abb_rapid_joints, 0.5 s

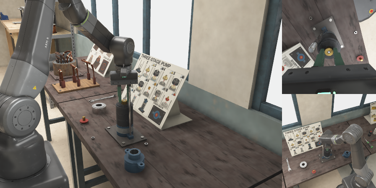R joints -26 34 94 0 52 137, 493 155 173, 0 0 -100, -93 36 0, 24. Torso joints 472. Base. Camera 32 -769 606, 47 80 -37, 86 -51 0
MoveAbsJ [-26.5,33.8,94.0,0.5,52.1,137.1], vmax, fine, tool0;
g_MoveTo 24.4;
Set_torso [472.0];
Set_base [0.0,0.0,0.0];

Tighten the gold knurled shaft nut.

MoveAbsJ [-26.5,33.9,94.0,0.6,51.9,137.8], vmax, fine, tool0;
g_MoveTo 39.4;
Set_base [-0.1,-0.1,0.0];
